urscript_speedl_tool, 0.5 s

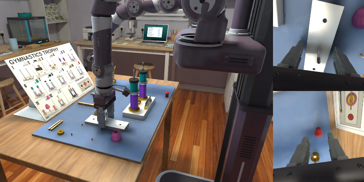R -205 394 1107, 0 100 0, -94 0 34, 42. L -125 438 701, 0 100 -1, -33 -1 -94, 68. Base. Camera 471, 0 40 92, 100 0 0

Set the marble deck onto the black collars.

speedl(in_tool([0.003, 0.001, 0.000, 0.00, 0.00, 0.00]), a=5) # right
rq_move(140) # right
speedl(in_tool([0.000, 0.003, 0.008, 0.00, -0.01, -0.01]), a=5) # left
rq_move(189) # left
set_base([0.000, 0.001, 0.002])
